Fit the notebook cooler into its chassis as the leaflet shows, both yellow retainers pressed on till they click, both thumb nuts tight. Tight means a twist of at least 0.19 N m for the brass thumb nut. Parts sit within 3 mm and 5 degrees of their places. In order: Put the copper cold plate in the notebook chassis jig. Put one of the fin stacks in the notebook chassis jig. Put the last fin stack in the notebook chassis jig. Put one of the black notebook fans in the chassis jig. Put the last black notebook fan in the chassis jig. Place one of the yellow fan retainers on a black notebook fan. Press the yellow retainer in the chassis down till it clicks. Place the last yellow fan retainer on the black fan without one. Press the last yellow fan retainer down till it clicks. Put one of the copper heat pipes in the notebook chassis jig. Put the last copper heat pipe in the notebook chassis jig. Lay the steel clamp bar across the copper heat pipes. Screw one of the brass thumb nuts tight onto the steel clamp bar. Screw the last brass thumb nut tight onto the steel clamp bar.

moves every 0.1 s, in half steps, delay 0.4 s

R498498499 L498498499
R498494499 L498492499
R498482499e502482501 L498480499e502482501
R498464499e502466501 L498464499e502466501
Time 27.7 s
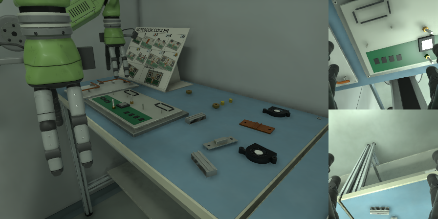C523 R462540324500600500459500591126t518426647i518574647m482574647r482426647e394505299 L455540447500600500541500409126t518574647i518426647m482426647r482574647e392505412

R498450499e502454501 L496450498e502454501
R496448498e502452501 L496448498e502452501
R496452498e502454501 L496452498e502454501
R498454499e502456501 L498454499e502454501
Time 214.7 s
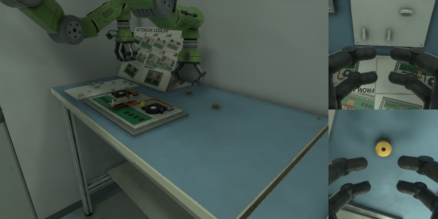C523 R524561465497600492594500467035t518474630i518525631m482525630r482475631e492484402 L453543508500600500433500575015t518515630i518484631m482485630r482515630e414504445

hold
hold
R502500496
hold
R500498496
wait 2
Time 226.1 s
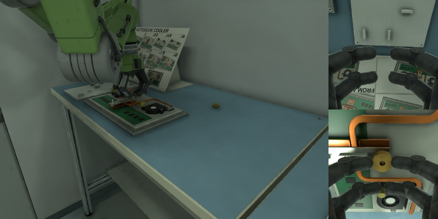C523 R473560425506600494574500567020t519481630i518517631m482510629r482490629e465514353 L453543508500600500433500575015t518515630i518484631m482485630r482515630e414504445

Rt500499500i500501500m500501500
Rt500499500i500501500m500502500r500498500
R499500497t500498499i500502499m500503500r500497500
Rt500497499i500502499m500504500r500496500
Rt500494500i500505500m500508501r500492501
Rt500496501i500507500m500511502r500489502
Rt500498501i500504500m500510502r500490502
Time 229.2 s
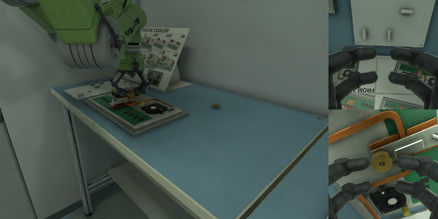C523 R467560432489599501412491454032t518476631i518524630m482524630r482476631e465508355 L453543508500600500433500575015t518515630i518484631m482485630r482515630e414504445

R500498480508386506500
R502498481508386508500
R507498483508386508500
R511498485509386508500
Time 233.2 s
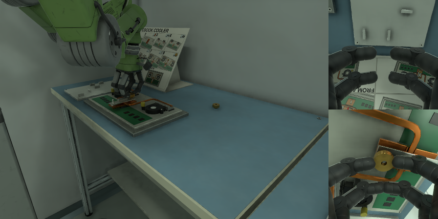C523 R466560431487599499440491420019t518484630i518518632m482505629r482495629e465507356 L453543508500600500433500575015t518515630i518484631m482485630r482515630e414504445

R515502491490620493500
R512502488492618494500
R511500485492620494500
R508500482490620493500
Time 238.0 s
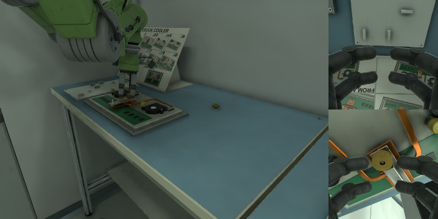C523 R465559427485598491529496404033t518476631i518524630m482524631r482476631e465505356 L453543507500600500433500575015t518515630i518484631m482485630r482515630e414504445

R511502494507414505500
R508502497503442503500t500503500i500496500m500496500r500504500
R504500500504472502500t500504500i500495500m500495500r500505500
R501500498502492501500t500504500m500495500r500505500
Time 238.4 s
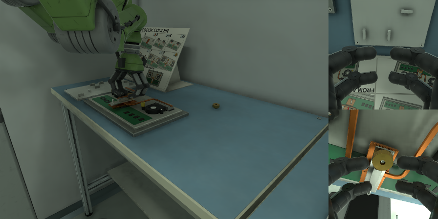C523 R468559424490599486592505462033t518476631i518524630m482524631r482476631e465501356 L453543508500600500433500575015t518515630i518484631m482485630r482515630e414504445

Rt500503500i500495500m500495500r500505500
Rt500503500i500495500m500495500r500505500
Rt500503500i500500501m500495500r500505500
Rt500498500i500501500m500495500r500505500
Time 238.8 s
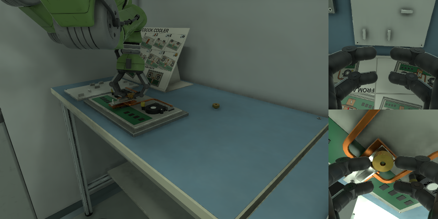C523 R470560423492599486600507497026t518479631i518521630m482520631r482480631e465499356 L453543508500600500433500575015t518515630i518484631m482485630r482515630e414504445

Rm500495500r500505500
Rm500495500r500505500
Rm500495500r500505500
Rm500495500r500505500
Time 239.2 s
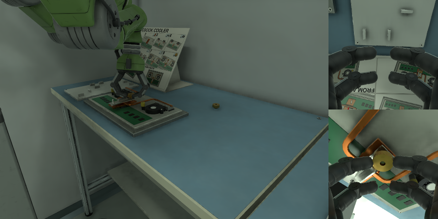C523 R469560423492599486600508497022t518481631i518519631m482515631r482485631e465499356 L453543508500600500433500575015t518515630i518484631m482485630r482515630e414504445

Rm500495500r500505500
Rt500505498i500496498m500497498r500503498
Rt500512495i500486493m500489492r500511492
Rt500517491i500478487m500481485r500519485
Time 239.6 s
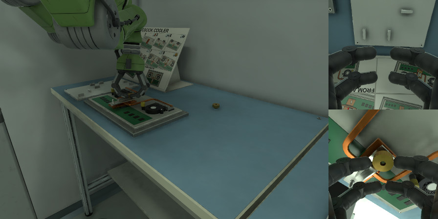C523 R469560423492599486600507497025t518479631i518520631m482509631r482491631e465499356 L453543508500600500433500575015t518515630i518484631m482485630r482515630e414504445

R499498497500508500500t500517491i500476485m500479484r500521484
R494498498499530497500i500475485
R491498500495560496500t500516491
R488498503493590495500
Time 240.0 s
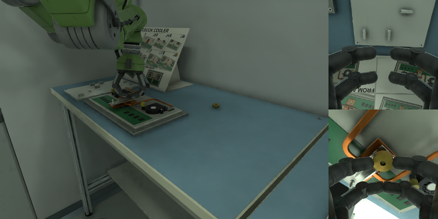C523 R469560423492599486600508497020t518483630i518518630m482506629r482494629e465499356 L453543508500600500433500575015t518515630i518484631m482485630r482515630e414504445

R487498505492610492500
R486500507491620492500
R489500510491620492500
R493500512490620493500
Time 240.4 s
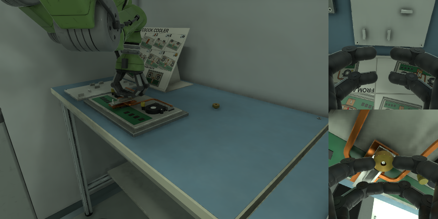C523 R468560424490598486594505466019t518484630i518518631m482505628r482495629e465500356 L453543508500600500433500574015t518515630i518484631m482485630r482515630e414504445

R496500514492620494500
R501502513491620492500
R503502512491620492500
R509502510491620492500
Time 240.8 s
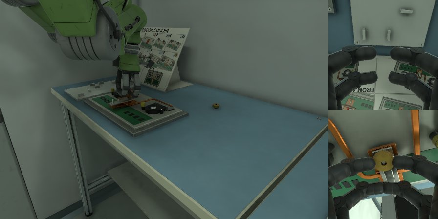C523 R465559427485598491535497406018t518484630i518518631m482505628r482495629e465504356 L453543508500600500433500574015t518515630i518484631m482485630r482515630e414504445

R511504509490620493500
R513504506490620493500
R514504502490620493500
R516504498490620493500
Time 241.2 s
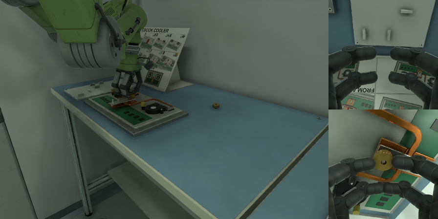C523 R466559431486599498450491414018t518483630i518518631m482505628r482495629e465508356 L453543508500600500433500575015t518515630i518484631m482485630r482515630e414504445

R516504494491620492500
R516504489491620492500
R513504486491620492500
R512502483490620493500
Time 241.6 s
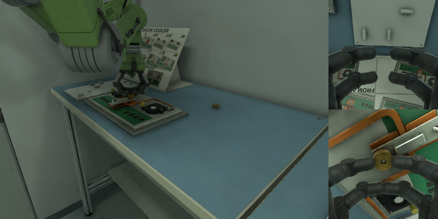C523 R469560433490600501404491474018t518483630i518518631m482505628r482495629e465510356 L453543508500600500433500575015t518515630i518484631m482485630r482515630e414504445

R508502482490620493500
R504502480491620492500
R501502478491620492500
R497502477491618492500
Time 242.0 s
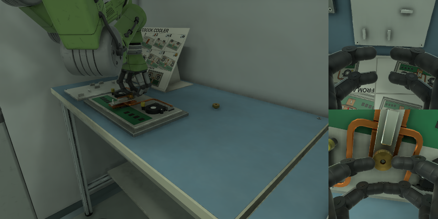C523 R473560432498600500426499567018t518483631i518517630m482505628r482495629e465512356 L453543508500600500433500575015t518515630i518484631m482485630r482515630e414504445

R494502480490610493500
R492502483492588494500
R492502488493560495500t501511494i499485492m500487492r500513492
R494504493496528498500t500502499i500497499m500497499r500503499
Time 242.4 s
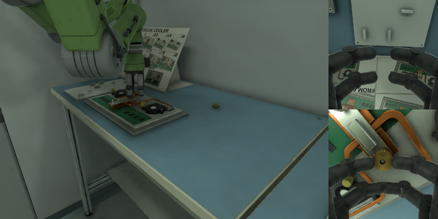C523 R474560428500600494506506600018t518483631i518517630m482505628r482495629e465513357 L453543507500600500433500575015t518515630i518484631m482485630r482515630e414504445

Rt500499500i500501500m500501500r500499500
R497504497498500499500t500498500i500501500
Rt500497500i500502500m500502499r500499499
Rt500497500i500502500m500502499r500498499
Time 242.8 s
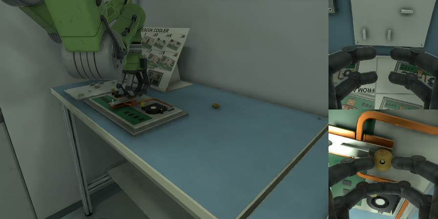C523 R474560425499599490559509580018t518483631i518517630m482505629r482495629e465514357 L453543507500600500433500575015t518515630i518484631m482485630r482515630e414504445

Rt500494500i500507500m500510500r500490500
Rt500491500i500510500m500515501r500484501
Rt500491501i500507501m500514502
Rt500493501i500502500r500491501
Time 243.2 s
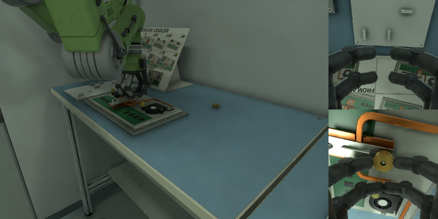C523 R473560425499599489560510580023t518481631i518520630m482507629r482493629e465514357 L453543508500600500433500574015t518515630i518484631m482485630r482515630e414504445

Ri500498500
Rt500498501i500496500
Rt501500500m500501500
Rt501502500
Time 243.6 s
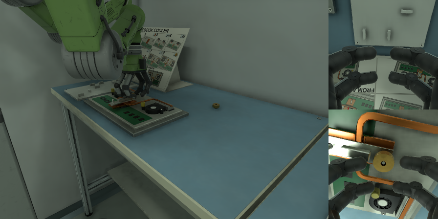C523 R473560425499599489559510580040t518472631i518528631m482521630r482479630e465514357 L453543508500600500433500574015t518515630i518484631m482485630r482515630e414504445

hold
Rt500503500
R500498500502490501500t500503500
R503498503504468502500
R504498506505440504500t499502500
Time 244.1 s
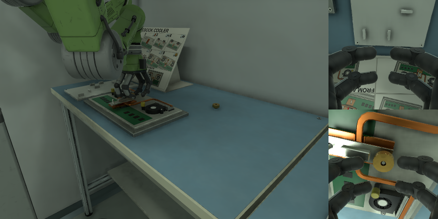C523 R473560425499599489559510580038t519471631i518524631m482524630r482477630e465514357 L453543508500600500433500575015t518515630i518484631m482485630r482515630e414504445

R502498510506410507500t499502500
R503498514508388506500
R498500514510382507500
R494498515509382508500
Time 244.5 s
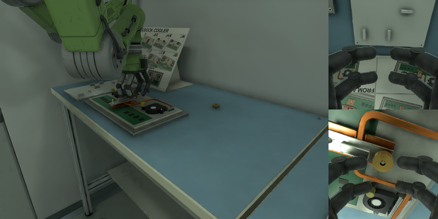C523 R474560426500600490545509589034t519474631i518524631m482524630r482476630e465513357 L453543508500600500433500575015t518515630i518484631m482485630r482515630e414504445

R493500512509382508500
R489500510510382507500
R485498509510380507500
R484496506509380508500
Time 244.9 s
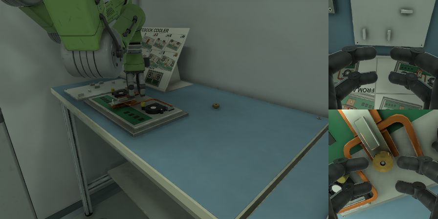C523 R474560429500600496466504594033t518475631i518524631m482524630r482476630e465513357 L453543508500600500433500575015t518515630i518484631m482485630r482515630e414504445

R482498501509382508500
R482498497509382508500
R482498492510382507500
R485498489510382507500
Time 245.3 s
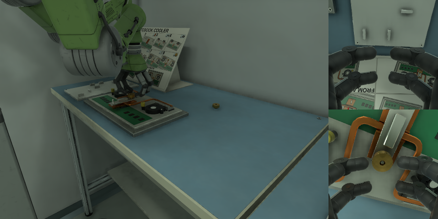C523 R471560432495600501406495533033t518475631i518524631m482524630r482476630e465512356 L453543508500600500433500575015t518515630i518484631m482485630r482515630e414504445

R486498487509382508500
R489498484509382508500
R493496482509382508500e500478500 Le500502500
R495498481510380507500
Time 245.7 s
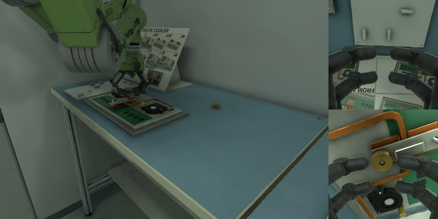C523 R467560432489599501415490449033t518475631i518524631m482524630r482476630e465510356 L453543508500600500433500575015t518515630i518484631m482485630r482515630e414504445

R500498480510380507500
R504498480508382508500
R508498482508382508500
R509500484509382508500
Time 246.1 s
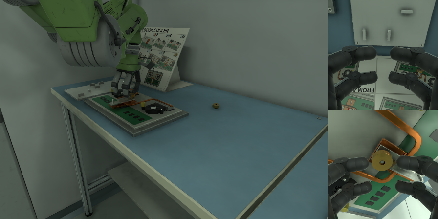C523 R465559429484599495486493401033t518475631i518524631m482524630r482476630e465507356 L453543508500600500433500575015t518515630i518484631m482485630r482515630e414505445

R512500488510380507500
R514500489510390507500
R512502492507412505500
R508502497505442504500t500504500i500496500m500496500r500504501
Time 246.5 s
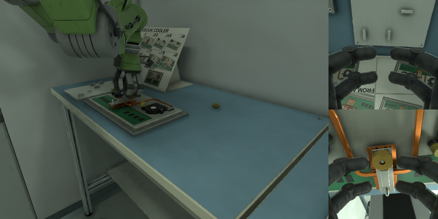C523 R466559425486598488567500426033t518475631i518524631m482524630r482476630e465503356 L453543508500600500433500575015t518515630i518484631m482485630r482515630e414505445

R503500497501472503500t500505500i500495500m500495500
R501498498500492500500i500495500r500505500
Rt500503500i500495500m500495500r500505500
Rt500503500i500495500m500495500r500505500
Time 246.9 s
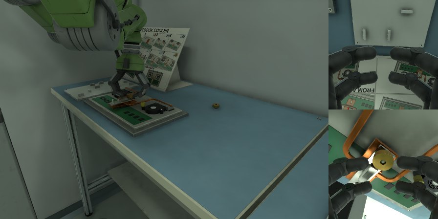C523 R469560423492599485599507490032t518476631i518524631m482524630r482476630e465499356 L453543507500600500433500575015t518515630i518484631m482485630r482515630e414505445

R499500497i500500499m500495500r500505500
Rt500498499i500501499m500495500r500505499
Rm500495500r500505499
Rm500495500r500505500
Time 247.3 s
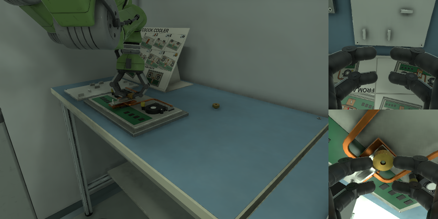C523 R469559423492599485600507497022t518481631i518519631m482518630r482482631e465499356 L453543508500600500433500575015t518515630i518484631m482485630r482515630e414505445

Rm500495500r500505500
Rm500495500r500504500
Rm500495500r500505500
Rm500495500r500505500
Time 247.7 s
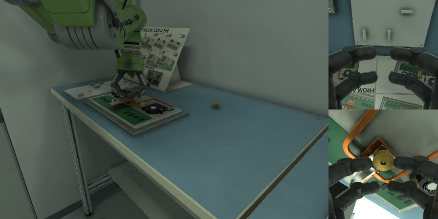C523 R469560423492599485600507497025t518479630i518520630m482512630r482488630e465499356 L453543508500600500433500575015t518515630i518484631m482485630r482515630e414505445

Rt500507498i500493497m500494496r500506496
Rt500514495i500483492m500486490r500514490
Rt500518491i500476486m500479483r500521483
Rr500521484
R498500499500514500500t501516491i500475485m500479484r500521484
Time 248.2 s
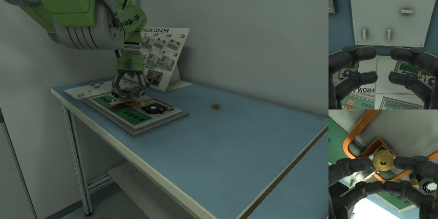C523 R469560423492599485600507497025t518479630i518520630m482507631r482493631e465499356 L453543508500600500433500575015t518515630i518484631m482485630r482515630e414505445

R494500498499538497500r500521485
R491500500495570496500
R487500505492600494500
R485500509491616492500
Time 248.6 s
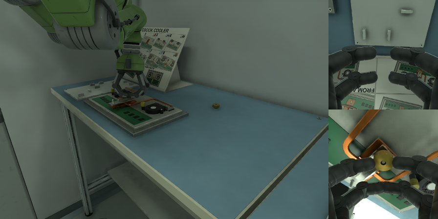C523 R469560423492599485600507497019t517484630i518518630m482505629r482495629e465499356 L453543508500600500433500575015t518515630i518484631m482485630r482515630e414505445

R489500510491620492500
R493500512491620492500
R496502514491620492500
R500502515491620492500
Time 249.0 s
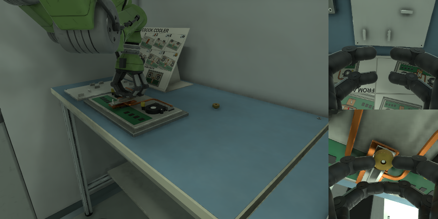C523 R467559424488598487587504451019t519484630i518518631m482505629r482495629e465501356 L453543507500600500433500574015t518515630i518484631m482485630r482515630e414505445

R503502514490622493500
R508504512490622493500
R511504509490622493500
R513504506491622492500i501475483
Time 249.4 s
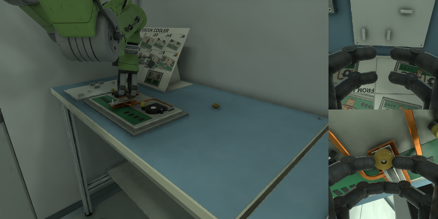C523 R465559427485599492519495402018t519484629i518518631m482505629r482495629e465505356 L453543508500600500433500574015t518515630i518484631m482485630r482515630e414505445

R514504502491620492500
R516504498490620493500
R515504496490622493500
R515504491490622493500
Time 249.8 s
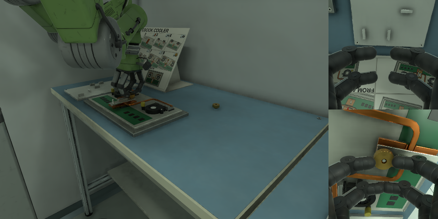C523 R466559432486599499435490424018t519484629i518518631m482505629r482495629e465508356 L453543508500600500433500574015t518515630i518484631m482485630r482515630e414505445

R514504489490620493500
R512502483490620493500
R508502482491620492500
R507502479491622492500t499516491i501475483
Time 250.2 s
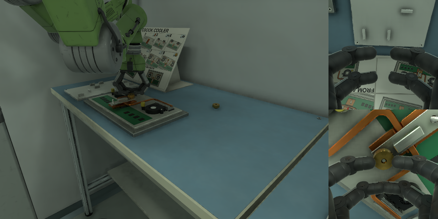C523 R470560433493600502400493503018t519484630i518518631m482505629r482495629e465510356 L453543508500600500433500575015t518515630i518484631m482485630r482515630e414505445

R503502477491622492500i501476484
R499502478491622492500i501476484
R494502478491620492500i502476484
R493502482492604494500t500517490i502476485
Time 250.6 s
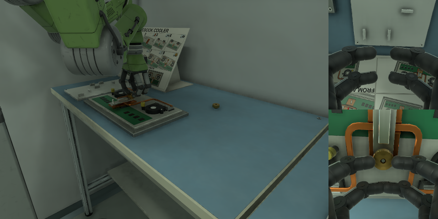C523 R474560431499600498438501579018t519483630i518517630m482505629r482495629e465512357 L454543508500600500433500575015t518515630i518484631m482485630r482515630e414505445

R491502485493582495500t500516491i501477486m500479485r500520486
R493502491495550496500t500508496i501488494m500489494r500511494
R496502494496522498500t500499500i500499500m500499500r500501500
Ri500501500m500501500r500499500
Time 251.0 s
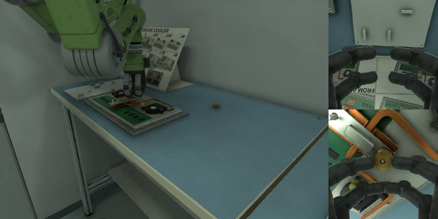C523 R474560427500600492522508597018t518483631i518517630m482505629r482495629e465513357 L453543507500600500433500575015t518515630i518484631m482485630r482515630e414505445

Rt500498500i500502500m500501499r500499499
Rt500498500i500502500m500502499r500498499
Rt500496500i500503500m500503499r500497499
Rt500491499i500509500m500513500r500486500
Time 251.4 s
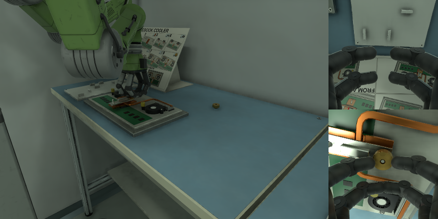C523 R474560425499599489559509580018t518483631i518518630m482506630r482495630e465513357 L453543507500600500433500575015t518515630i518484631m482485630r482515630e414505445

Rt500489501i500510500m500515501r500485501
Rt501491501i500506500m500513501r500487501
Rt500499501i500501500r500493501
R499500497t500502501i500497500
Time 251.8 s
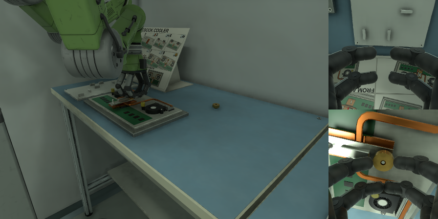C523 R473560425499599488559510580024t518480631i518520630m482508630r482492629e465513357 L453543508500600500433500574015t518515630i518484631m482485630r482515630e414505445

Rt500504500i500496500
Rt500503499
Rt500503499
R502498501502484501500
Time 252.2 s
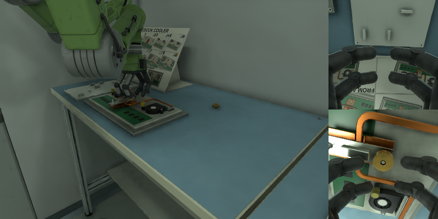C523 R473560425499599488559510580042t519470631i518528630m482523631r482477630e465513357 L453543508500600500433500575015t518515630i518484631m482485630r482515630e414505445

R503496503504460502500
R503498508507430505500t500501500
R503498512508400506500
R501500513510386507500
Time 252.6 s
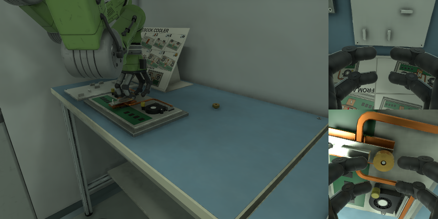C523 R473560425499599488559510580034t518475631i518525630m482523631r482476630e465513357 L453543508500600500433500575015t518515630i518484631m482485630r482515630e414505445

R496500514509382508500
R494500515509382508500
R492498514510380507500
R487498510510380507500
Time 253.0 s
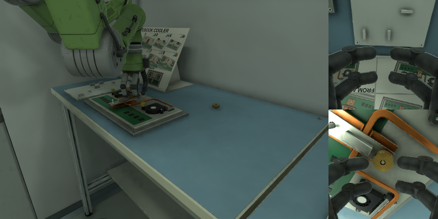C523 R474560427500600492514508599033t518476630i518524630m482524631r482476630e465512357 L453543508500600500433500575015t518515630i518484631m482485630r482515630e414505445

R484498506509382508500
R483498504509382508500
R482498501510382507500
R482498497510382507500
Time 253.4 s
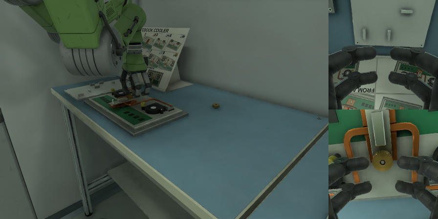C523 R473560431498600499433500574032t518476630i518524630m482524631r482476630e465512356 L453543508500600500433500575015t518515630i518484631m482485630r482515630e414505445

R483498493509380508500
R484498487509382508500
R487498485510382507500
R489496484510382507500
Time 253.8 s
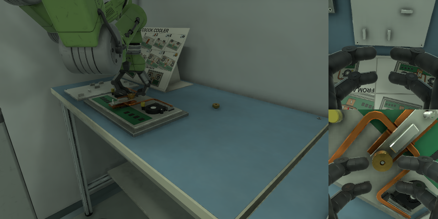C523 R469560432492600501400492495032t518476630i518524630m482524631r482476630e465511356 L453543508500600500433500575015t518515630i518484631m482485630r482515630e414505445

R493496482509380508500
R498498480509380508500
R502500481510382507500
R504500480508382506500
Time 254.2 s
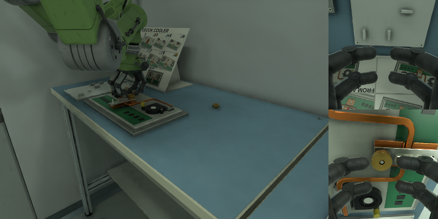C523 R466560431486599498441490420032t518476630i518524630m482524631r482476630e465509356 L453543508500600500433500575015t518515630i518484631m482485630r482515630e414505445

R508498482508380508500
R511498485509380508500
R514500489509382508500
R515500491508396506500
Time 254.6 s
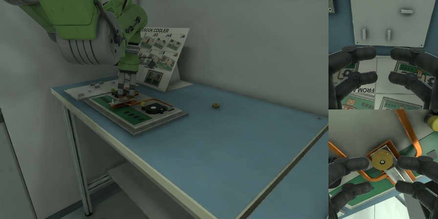C523 R465559427485598492525496403032t518476630i518524630m482524631r482476630e465506356 L453543508500600500433500575015t518515630i518484631m482485630r482515630e414505445

R511502494507420505500
R506502496503450503500t500505500i500495500m500495500r500505500
R503500499502480501500
Rm500495500r500505500
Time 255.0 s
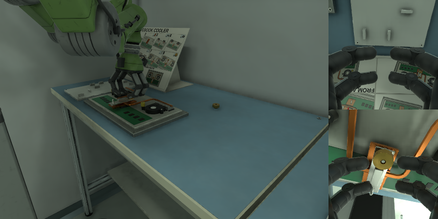C523 R468559424489598486591504458032t518476630i518524630m482524631r482476630e465501356 L453543508500600500433500575015t518515630i518484631m482485630r482515630e414505445

Rt500503500i500495500m500495500r500505500
Ri500496500m500495500r500505500
Rt500502500i500500501m500495500r500505500
Rt500497500i500501500m500495500r500505500
